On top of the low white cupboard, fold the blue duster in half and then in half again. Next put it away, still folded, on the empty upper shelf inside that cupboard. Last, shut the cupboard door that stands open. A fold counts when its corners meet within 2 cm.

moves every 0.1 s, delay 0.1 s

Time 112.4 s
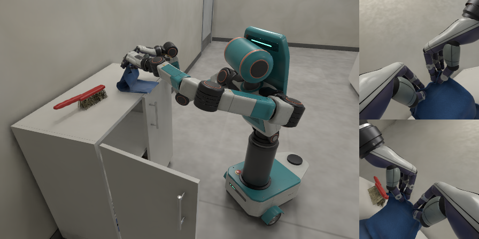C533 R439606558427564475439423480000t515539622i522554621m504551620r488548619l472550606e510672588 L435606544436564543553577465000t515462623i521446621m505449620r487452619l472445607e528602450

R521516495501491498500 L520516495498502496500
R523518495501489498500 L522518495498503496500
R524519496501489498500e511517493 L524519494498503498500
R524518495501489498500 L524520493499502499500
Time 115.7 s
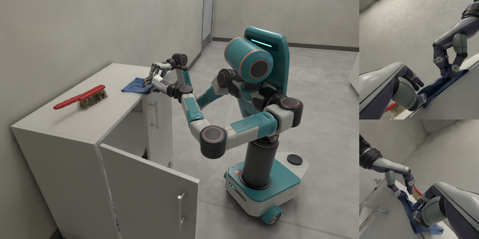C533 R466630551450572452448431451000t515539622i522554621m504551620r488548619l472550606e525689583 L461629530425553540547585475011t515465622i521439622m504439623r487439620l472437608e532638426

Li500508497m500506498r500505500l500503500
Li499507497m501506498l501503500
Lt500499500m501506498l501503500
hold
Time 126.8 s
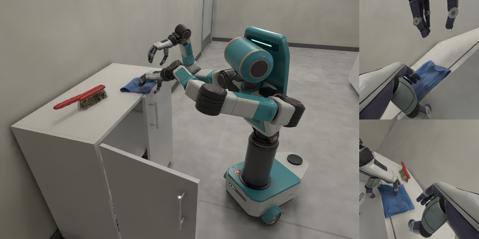C533 R469610571466593485415462463048t515516622i521579623m504579623r487579620l472581607e526649616 L461634539462590519581543461065t515493622i520413623m504412623r487412619l472411604e530601443

L501499500
L501499499t500499500i500502500m500502500r500502500l500501500
L503502496501500503500t500496500i500505500m500506500r500506500l500505501
L507505494503500507500t500492500i500508500m500509500r500509500l500507502
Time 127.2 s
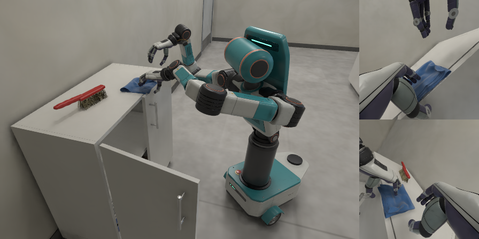C533 R469610571466593485415462463048t515516622i521579623m504579623r487579620l472581607e526649616 L461634539462590519581543461065t515492622i521413623m504412623r487412619l472411604e530601443

L508507494504500508500t500490500i500510500m500510500r500510500e500510487
L506508497504500508500t500491500i500504500m500505500r500505500l500504501
L503508500503500507500i500504500m500504500r500504500l500506501
L500507501503500506500t500504500r500504500l500503501
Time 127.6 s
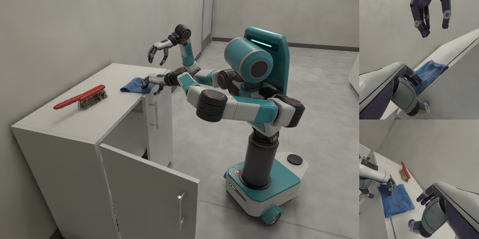C533 R469610571466593484415463463048t515516622i521579623m504579623r487579620l472581607e526649616 L463636537452584523576554463045t515483622i521422623m504422623r488423619l472418606e529606437

L498504502503500506500t500498499i500507499m500504499r500506500l501504501
L498504501503500507500t500503500i500502500m500502500r500501500l501501500
L501505500504500510500t500498500r500498500
L504505499506500512500i500501500r500499500l500501500
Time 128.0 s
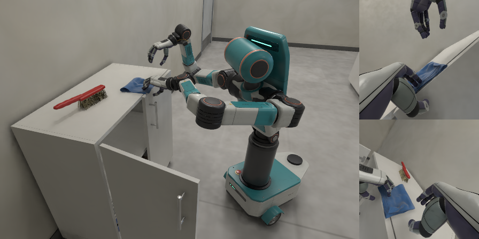C533 R469610571466593485415462463048t515516622i521579623m504579623r487579620l472581607e526649616 L463638538443577527570563466041t515482622i521425623m504425622r488427619l473423607e529613436

L507506499507500513500t501490498i500507499m500504499r500504500l500505501
L510506498507501514500t500499500i500501500m500501500r500499500l499500500
L510507497507500514500t500500501l500498500e504546493
L508507498506500514500e506548497
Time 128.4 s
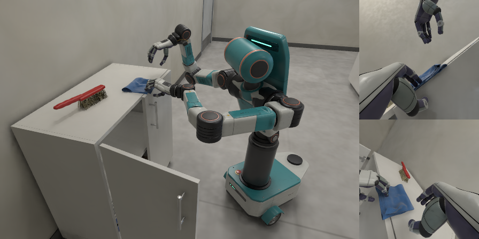C533 R469610571466593484415462463048t515516622i521579623m504579623r487579620l472581607e526649616 L465639537429561535555579473036t516477621i521426623m504425623r487427619l472425608e529627432

L506505499506500514500t500501500m501501500e508546500
L505504499506500513500e510544502
L502504499505500511500e509535503
L501504500504500508500i500501500m500502499
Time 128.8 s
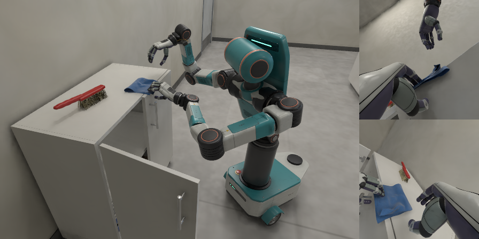C533 R469610571466593484415462463048t515516622i521579623m504579623r487579620l472581607e526649616 L468640536418542540538591482040t515480622i521424623m504424623r487424619l473422607e532647432

L501502500502500505500
L500501500i500502500
hold
hold
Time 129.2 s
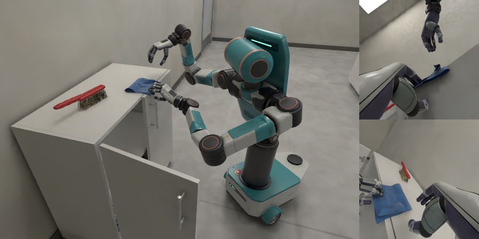C533 R469610571466593485415462463048t515516622i521579623m504579623r487579620l472581607e526649616 L468641536415534541530594485040t515480622i521424623m504424623r487424619l473422607e534653432

hold
L500499500t500499500i500504500r500502500l500501500
L501498500t500496500i500507500m500505500r500505500l500505501
L501497500i500507500r500505500
L501497500t500496500i500509499r500505500l500506500
L501497500t500497500i500509499m500505500r500505500
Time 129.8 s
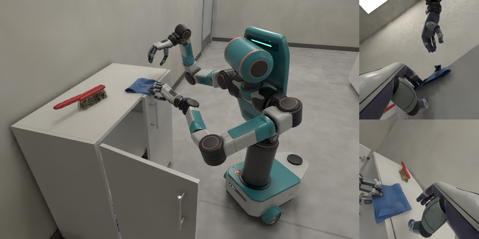C533 R469610571466593485415463463048t515516622i521579623m504579623r487579620l472581607e526649616 L468640536415534541530594485034t515477622i521428623m504427623r487428619l472426608e534653432

L500497500t500497500m500505500r500505500l500504500
L500496500t500497500i500505500m500505500r500505500l500505500
L500496500t500496500i500504500m500505500r500505500l500506500
L500496500t500496500i500505499m500505500r500505500l500505500
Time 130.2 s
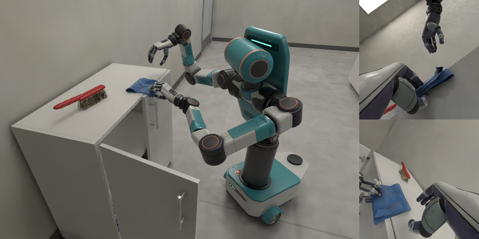C533 R469610571466593485415463463048t515516622i521579623m504579623r487579620l472581607e526649616 L468639536415534541530594485024t515473622i521435623m504433623r487434619l472432608e534652432

L500496500t500496500i500505499m500505500r500505500l500505500
L500495501t500496500m500505500r500505500l500504500
L500494501t499496500i500501500m500505500r500505500l500505500
L499495500t499496500m500505500r500505500l500504500
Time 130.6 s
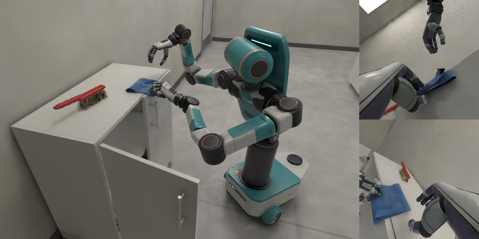C533 R469610571466593485415463463048t515516622i521579623m504579623r487579620l472581607e526649616 L468637537415534541530594485014t516469622i521440622m504439623r487440620l472439608e533651432

L499496500t500495500m500505500r500505500l500505499
L500497500t500495500i500503499m500505500r500505500l500505499
Lt500495500i500504499m500506500r500506500
Lt500495500i500502500m500506500r500506500l501500500
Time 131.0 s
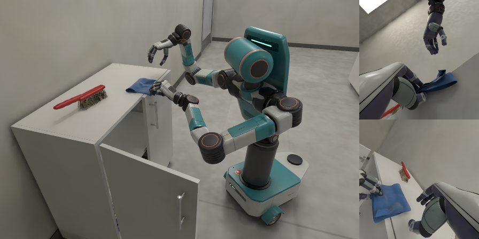C533 R469610571466593485415462463048t515516622i521579623m504579623r487579620l472581607e526649616 L468636537415534541530594485006t515464622i521441622m504444623r487446620l472445607e533650432

L500499500t500494500i500498501m500506500l500499500
Lt500493499i500499500m500506498
Lt500492499i500503499m500504498
Lt500496499
